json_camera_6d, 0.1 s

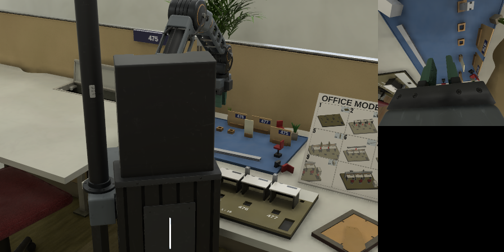R 112 -89 1900, 0 92 39, 51 -33 80, 24. Base. Camera 812, 0 -92 -39
{"arm": {"position": [0.112, -0.089, 1.900], "rotation": [-0.862, -0.195, 0.468, 0.507, -0.333, 0.795], "gripper": 0.024}, "base": [0.000, 0.000, 0.000]}

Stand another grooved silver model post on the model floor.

{"arm": {"position": [0.098, -0.101, 1.956], "rotation": [-0.863, -0.199, 0.465, 0.506, -0.338, 0.794], "gripper": 0.024}, "base": [0.000, 0.000, 0.000]}
